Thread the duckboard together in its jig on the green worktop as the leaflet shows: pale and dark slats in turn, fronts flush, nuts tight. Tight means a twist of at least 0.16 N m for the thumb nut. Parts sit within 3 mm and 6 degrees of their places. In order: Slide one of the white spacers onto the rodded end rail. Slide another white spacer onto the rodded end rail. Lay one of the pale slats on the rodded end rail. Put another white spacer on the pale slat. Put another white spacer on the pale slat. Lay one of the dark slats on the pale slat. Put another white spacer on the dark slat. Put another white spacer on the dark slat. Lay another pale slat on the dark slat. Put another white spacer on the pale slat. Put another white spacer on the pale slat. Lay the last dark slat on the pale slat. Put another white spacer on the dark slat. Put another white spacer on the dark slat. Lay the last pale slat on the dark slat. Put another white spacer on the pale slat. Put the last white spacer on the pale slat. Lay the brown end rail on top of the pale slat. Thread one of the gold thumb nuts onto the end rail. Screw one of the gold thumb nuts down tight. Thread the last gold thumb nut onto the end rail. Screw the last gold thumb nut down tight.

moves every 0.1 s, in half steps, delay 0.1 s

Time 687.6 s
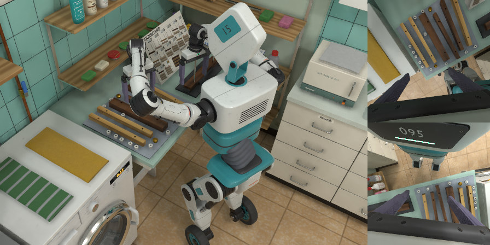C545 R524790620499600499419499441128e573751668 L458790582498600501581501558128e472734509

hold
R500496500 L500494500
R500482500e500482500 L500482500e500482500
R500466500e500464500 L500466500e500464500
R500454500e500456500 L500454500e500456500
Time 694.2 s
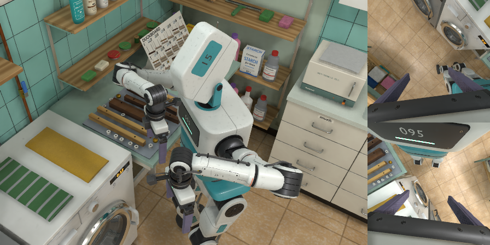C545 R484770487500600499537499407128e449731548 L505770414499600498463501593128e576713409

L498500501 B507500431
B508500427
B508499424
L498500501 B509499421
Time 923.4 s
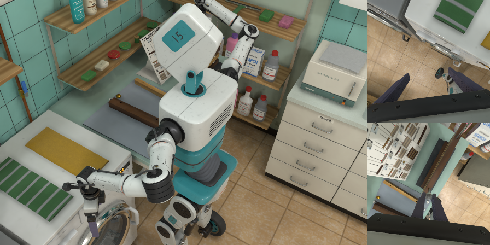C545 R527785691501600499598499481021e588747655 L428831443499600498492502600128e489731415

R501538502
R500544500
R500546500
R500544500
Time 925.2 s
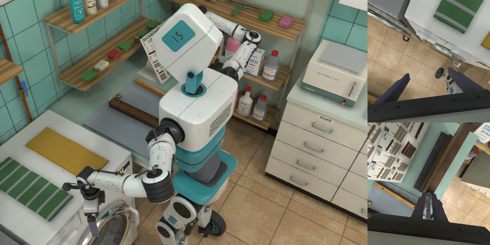C545 R527806691500600500598500481021e593756654 L428831443499600498492502600128e489731415

hold
hold
R499500498
R499496487
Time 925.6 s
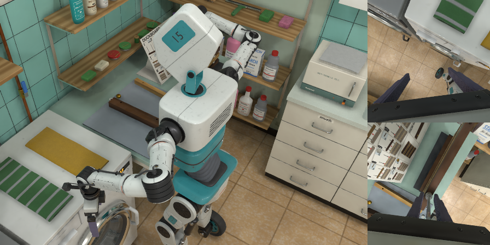C545 R527806691500600500598500481034e593756654 L428831443499600498492502600128e489731415

R496490472
R493484458
R491480450
R493482458
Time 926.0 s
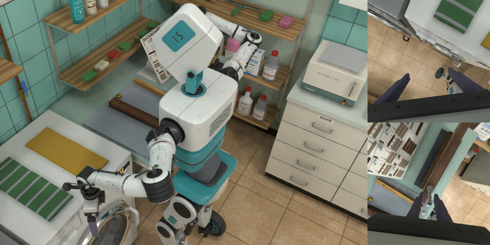C545 R526803684500600500598500481034e594756653 L428831443499600498492502600128e489731415

R495488471
R498494485
hold
hold
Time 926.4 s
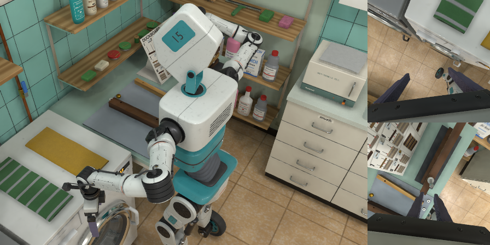C545 R525801679500600500598500480034e594757653 L428831443499600498492502600128e489731415

hold
R482504496500494500500
R458508491502488499500
R438512487506484499500
R423514481507480501500e449452515
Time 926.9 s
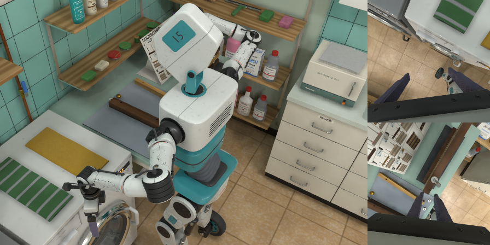C545 R521801678501600501599499485034e591754654 L428831443499600498492502600128e489731415

R414516477507476501500
R410514479507476501500
R410516479508476502500
R413516480508476502500
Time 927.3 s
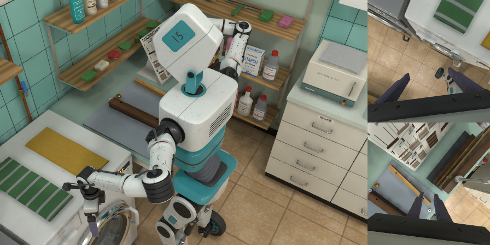C545 R505804674501600506600499499034e578743658 L428831443499600498492502600128e489731415

R417522478506476503500
R415528479506476503500
R416532480506476503500
R416534485506476503500
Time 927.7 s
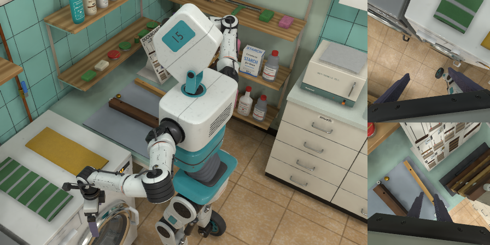C545 R484810668499599512598499520034e561738659 L428831443499600498492502600128e489731415

R417534487507476505500e429496496
R417534487506476506500
R418534484506476506500
R416534485507476505500
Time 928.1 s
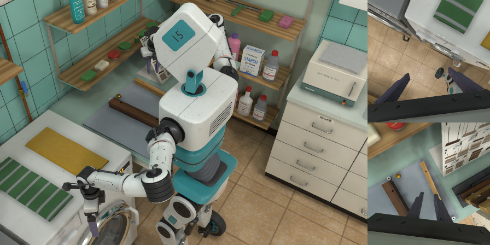C545 R465817665495599516593499537034e544738658 L428831443499600498492502600128e489730415

R415534483507476505500
R416534480505476504500
R416534480506476506500
R415534483506476506500
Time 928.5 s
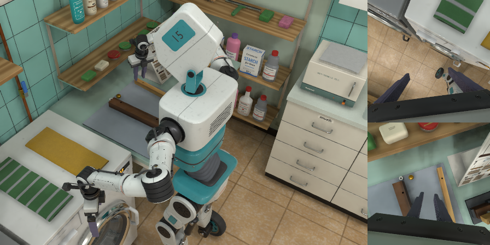C545 R447825660489598519584499554034e528741655 L428831443499600498492502600128e489730415

R418534484506476506500
R418534484506476506500
R418534484506476506500
R418536484506476506500
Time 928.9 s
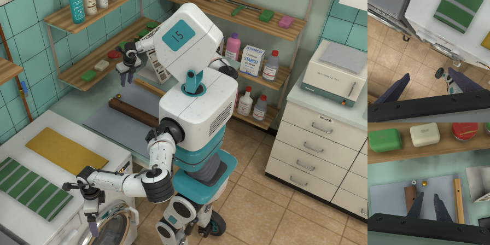C545 R428833656483597520573499568034e514748649 L428831443499600498492502600128e489730415

R423542485504478507500
R432550489503482505500
R451556498502486503500
R466558501502490503500
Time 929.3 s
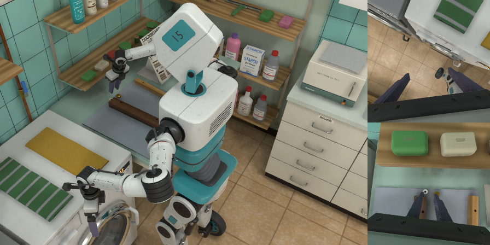C545 R412842652477595519561500579034e502759640 L428831443499600498492502600128e489730415

R481546503
R493530504
R499514503
hold
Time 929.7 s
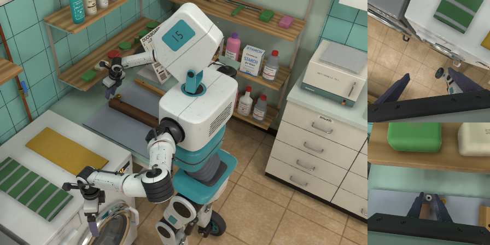C545 R407853652475595518557500582034e497767635 L427831443499600498492502600128e489730415

R501500502500500500500
hold
hold
R498500501
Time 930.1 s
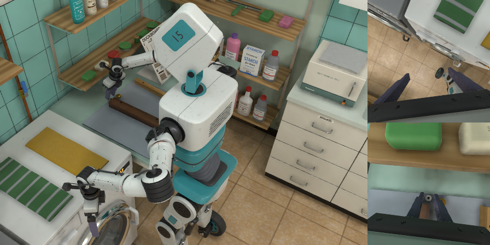C545 R407853652475595518557500582034e497767635 L428831443499600498492502600128e489730415

R498504501
R497510502
R497512504502500499500
R499510503
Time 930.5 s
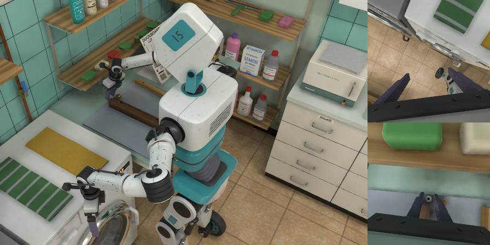C545 R407854653475595518558500582034e497768634 L428831443499600498492502600128e489730415

R500510500
R500512500
R500512500
R500510500
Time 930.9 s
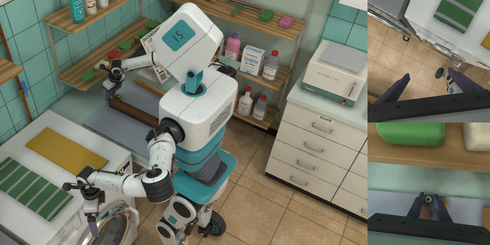C545 R407857653475595519558499582034e496770633 L428831443499600498492502600128e489730415

R500510500
R500510500
R500506500
hold
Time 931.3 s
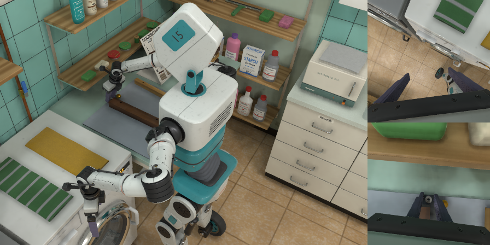C545 R407859653475595519558499582034e496772632 L428831443499600498492502600128e489730415

hold
R500500500500500500466
hold
hold
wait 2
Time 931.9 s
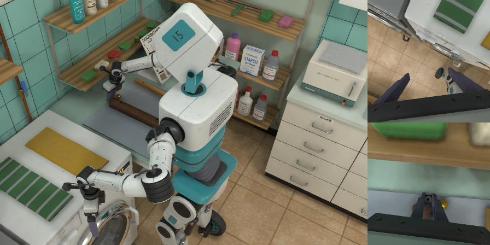C545 R407859653475595519558499582021e496772632 L428831443499600498492502600128e489730415

hold
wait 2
R498482501
R498460501
R500434500
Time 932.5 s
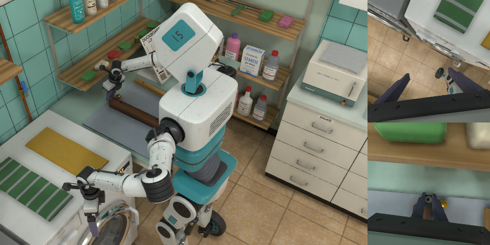C545 R406856653475595519557499582021e496771632 L427831443499600498492502600128e489730415

R503420498497502499500
R518418504e522438527 Le500502500
R534424508499504498500
R548430512499508498500
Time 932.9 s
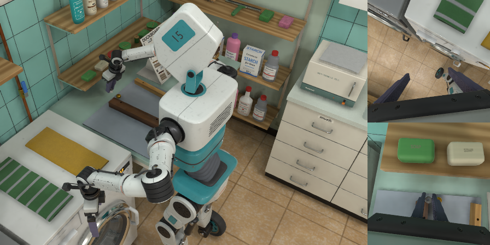C545 R409840653475595519559499581021e499760637 L427831443499600498492502600128e489731415

R555434513499510498500
R560436517499510498500
R563436518499508498500
R563436518499508498500
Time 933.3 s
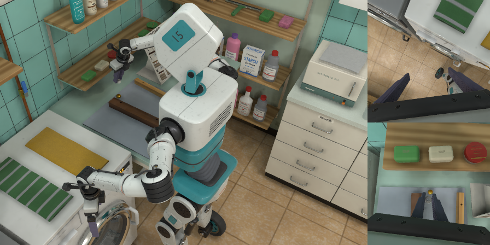C545 R421825657476595520564499577021e510747646 L428831443499600498492502600128e489731415

R563438518499510498500
R563438518499510498500
R561438519499510498500
R560438522499510498500
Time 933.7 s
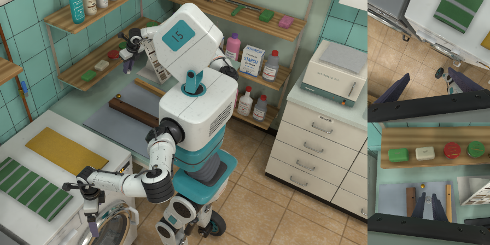C545 R435811660478595522569500572021e524738652 L428831443499600498492502600128e489731415

R559438520500510500500
R558438518500510500500
R560436517499510498500e552472503
R559438520499510498500
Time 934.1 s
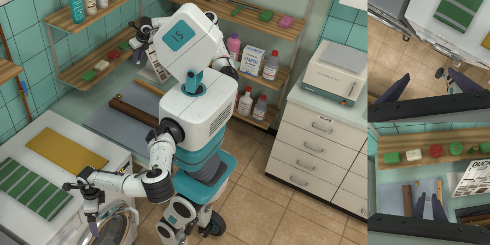C545 R448797665479595523574500567021e537733655 L428831443499600498492502600128e489731415

R559440524501510497500
R562448534501512497500
R566456541499512498500
R567466547499514498500
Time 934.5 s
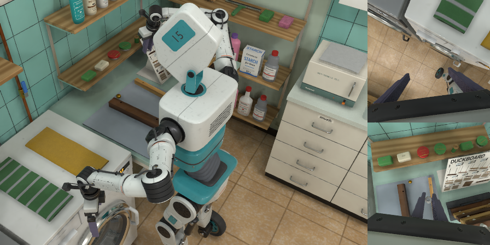C545 R462784671482595525580499560021e549729655 L427831443499600498492502600128e489731415

R568470552502516499500
R569474553502516499500e550502500
R568474552500514500500
R567470550500514500500
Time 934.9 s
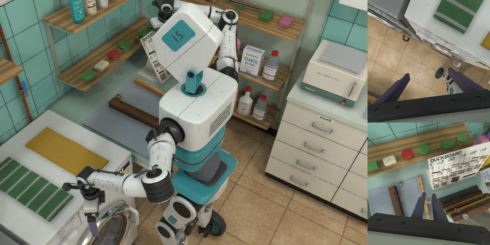C545 R477778682484595527586500551021e561730656 L428831443499600498492502600128e489731415

R569468551501516497500
R568470552501516497500
R566472553502514499500
R569472553500514500500
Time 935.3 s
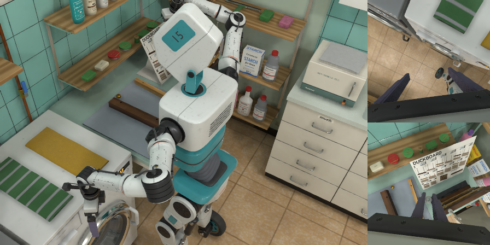C545 R490772692487595528591500542021e570732656 L428831443499600498492502600128e489731415

R569470555499516498500
R568472556501516497500e519498494
R564480558502514499500
R563492561502512499500
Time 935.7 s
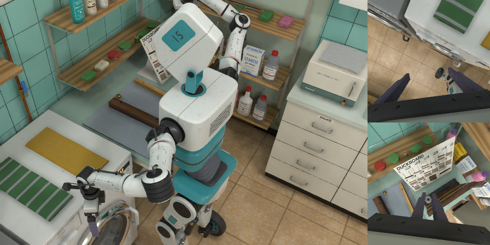C545 R507765706491595529595499531021e575733655 L427831443499600498492502600128e489731415

R561504565502512499500
R559510566502510499500
R560510563502510499500
R562510559502510499500
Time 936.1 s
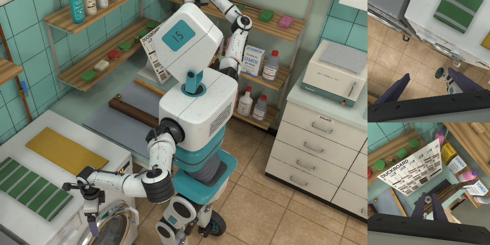C545 R521766720494595530597499523021e578736655 L428831443499600498492502600128e489731415

R565512555502510499500
R567512554502510499500e506502499
R569510553500510500500
R572506552502510499500
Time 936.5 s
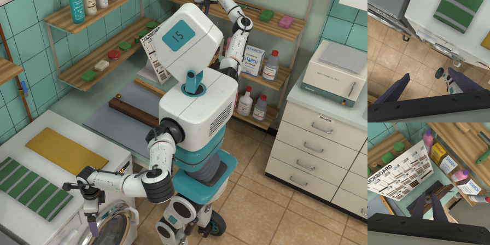C545 R535768732496595530599499515021e579737656 L428831443499600498492502600128e489731415

R573508549502508499500
R571510545502508499500
R564512538502508499500
R546518525502506499500
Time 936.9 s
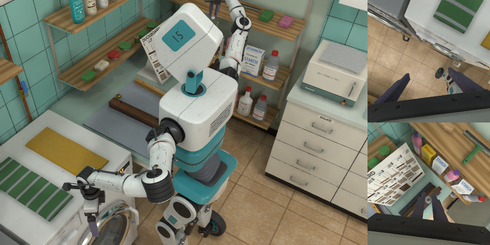C545 R551770742498595530600499509021e578737656 L428831443499600498492502600128e489731415

R527524515
R513522507
R505516502
hold
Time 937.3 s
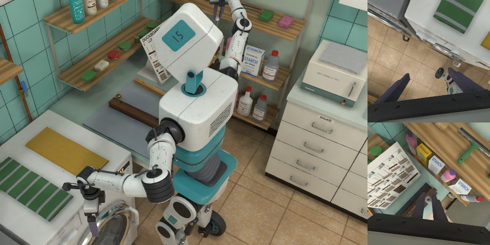C545 R557775745499595531600499507021e579739656 L428831443499600498492502600128e489731415

R500502500
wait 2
R500500500
R504502500
R504506500
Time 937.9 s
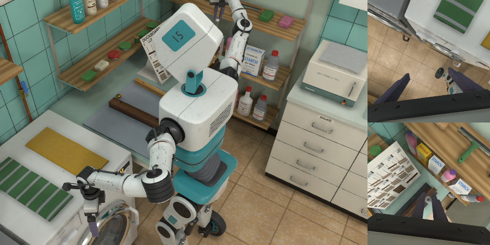C545 R557776745499595531600499507021e579740656 L428831443499600498492502600128e489731415

R502510499
R500512500
R500510500
R501508497
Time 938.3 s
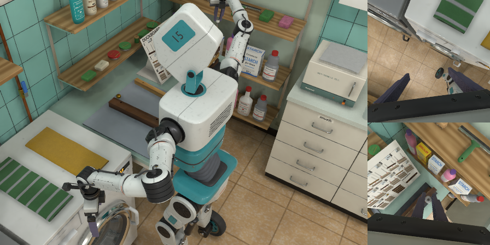C545 R558778745499595531600499507021e581741656 L428831443499600498492502600128e489731415

R502508499
R502508499
R500508500
R500510500
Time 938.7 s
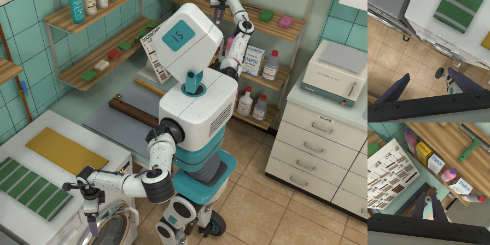C545 R558779745499595531600499507021e582743656 L428831443499600498492502600128e489731415

R500512500
R501512502
R500512500
R499512498
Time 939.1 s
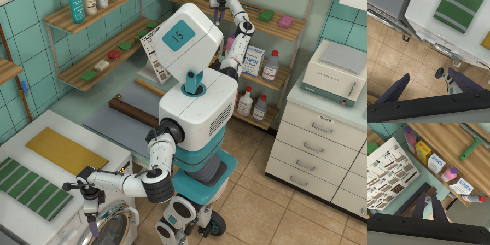C545 R558782745499595531600499507021e583744656 L428831443499600498492502600128e489731415

R500508500
R500504500
hold
hold
hold
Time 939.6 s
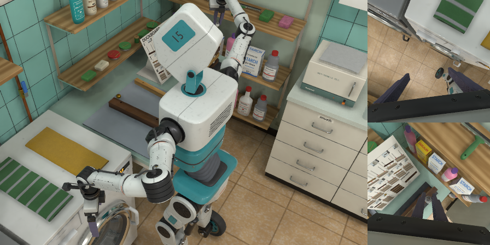C545 R558784745499595531600499507021e584745656 L428831443499600498492502600128e489731415

R500504500
R500514500
R502526499
R502536499
R500544500500500500500
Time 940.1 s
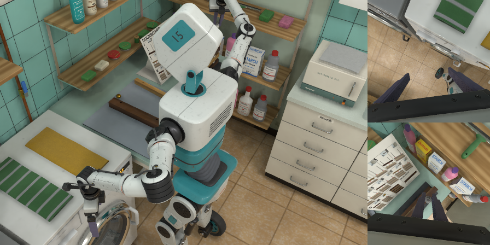C545 R558787745499595531600499507021e585747656 L428831443499600498492502600128e489731415

R500546500
R500546500
R500546500
R500542500
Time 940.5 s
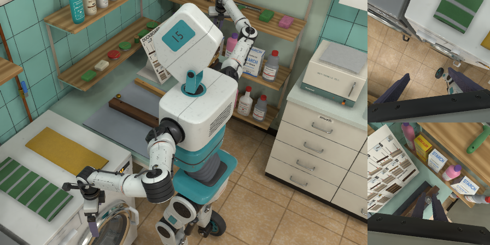C545 R558795745499595531600499507021e588751656 L428831443499600498492502600128e489731415

R500532500
R500520500
R500510500
hold
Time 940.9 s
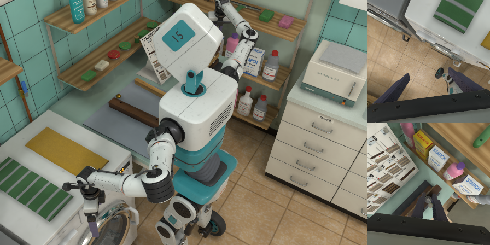C545 R558804745499595531600499507021e589754655 L428831443499600498492502600128e489731415

hold
R500500500
R500502500500500500515
R500502500500500500513
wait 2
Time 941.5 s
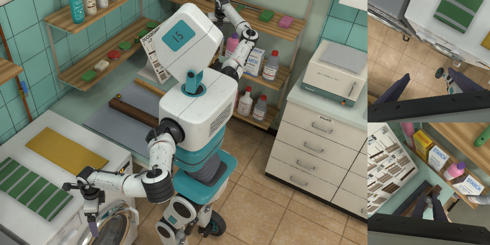C545 R558804745499595531600499507021e590754655 L428831443499600498492502600128e489731415

hold
hold
R501498497
R500492488
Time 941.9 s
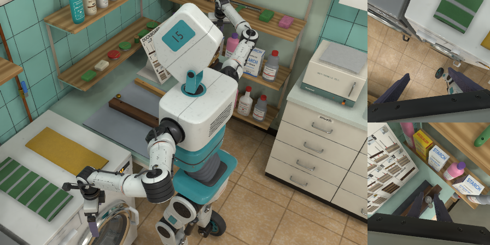C545 R558804745499595531600499507034e590754655 L428831443499600498492502600128e489731415

R503484476
R504474461
R504468454
R502474462
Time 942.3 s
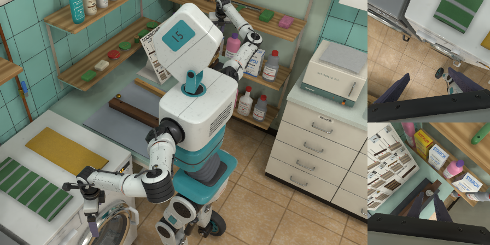C545 R558800739499595532600499507034e594757653 L428831443499600498492502600128e489731415

R502484474
R499492487
hold
R500500500
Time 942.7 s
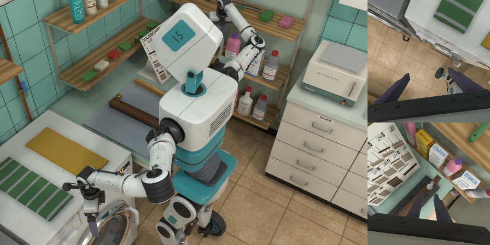C545 R558797734499595532600499507034e597760651 L428831443499600498492502600128e489731415

hold
R497500499
R481498490498498501500
R460496481497494499500
R439492468495488498500
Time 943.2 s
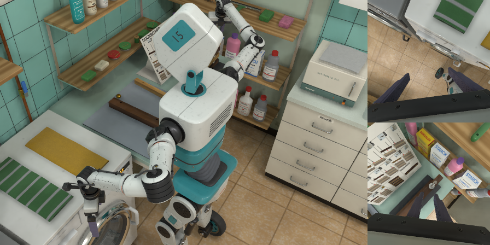C545 R556797732498595530600499508034e597760652 L428831443499600498492502600128e489731415

R423492460493484499500
R415494458491484500500
R414496456491484500500
R417496454492482498500
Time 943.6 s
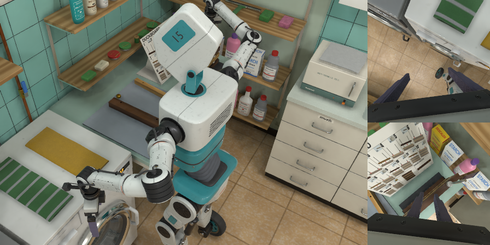C545 R539795724496597525598499519034e593755654 L428831443499600498492502600128e489731415

R422498454492482498500e469468510
R426504445492482498500
R431508438493480499500
R435516433493480499500
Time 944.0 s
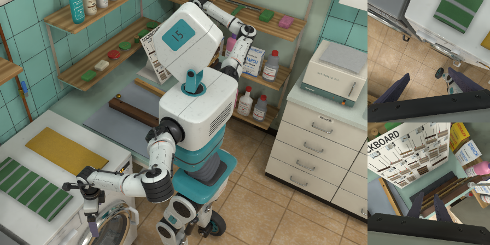C545 R521796712495598519594498533034e586749656 L427831443499600498492502600128e489730415

R436518435492480498500
R436518435492478498500
R436518435492478498504e466480505
R436522435491478496500
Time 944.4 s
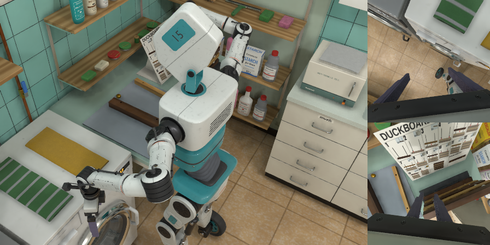C545 R507800698495599513588498548034e581747658 L427831443499600498492502600128e489730415

R436522435492478498500
R439532440494478497500
R446542448494480497500
R457558455494482497500
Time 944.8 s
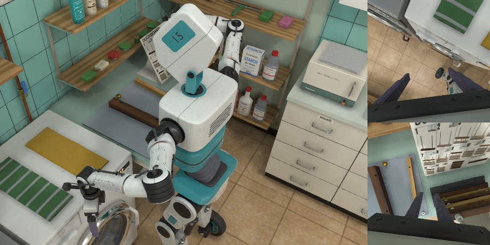C545 R495805685496600508580498560038e571743659 L428831443499600498492502600128e489731415

R465574462495484498500e467506507
R468582467497484499500
R469580469497484499500
R467578470496484497500
